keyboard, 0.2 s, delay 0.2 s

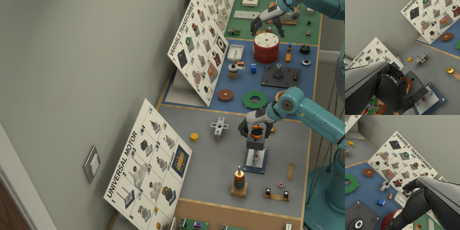R 271 1231 1596, 0 100 0, -97 0 26, 96, tips 15 -12 123, 21 106 124, 4 106 125. L 168 1285 1109, 0 100 0, 97 0 -24, 52, tips 14 -12 124, 24 -79 125, 6 -79 125. Base. Camera 2280, -7 72 69, 100 10 0

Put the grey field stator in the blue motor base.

L> f22 x14
